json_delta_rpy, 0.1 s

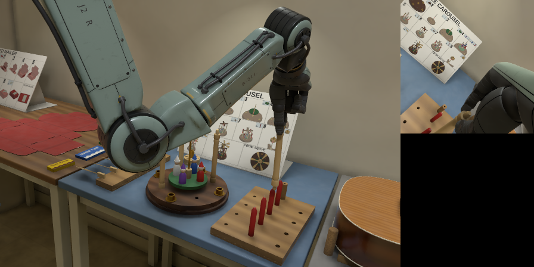R 567 -226 286, 6 -5 -100, 100 5 6, 5, tips 19 37 148, 22 70 150, 8 54 76, -14 51 68. Base. Camera -221 -413 527, 84 43 -34, 48 -87 7

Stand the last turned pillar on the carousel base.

{"arm": {"position": {"x": -6.4, "y": 25.5, "z": -2.9}, "rotation": {"roll": 0.0, "pitch": -0.1, "yaw": -0.5}, "grip": 0.00}}
